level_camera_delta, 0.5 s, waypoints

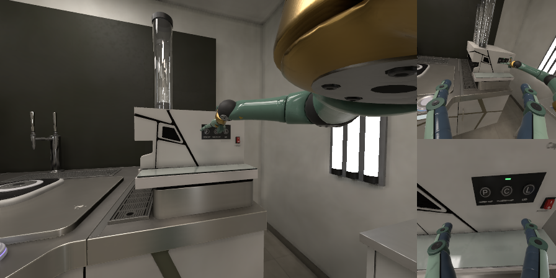R 20 -21 613, -25 32 91, 97 0 26, 83, tips 0 -49 96, 0 49 97. L -271 -179 -15, 10 7 99, 99 -14 -9, 83, tips 0 50 96, 0 -49 97. Camera 204, 0 3 100, 100 0 0

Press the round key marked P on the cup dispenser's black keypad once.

done
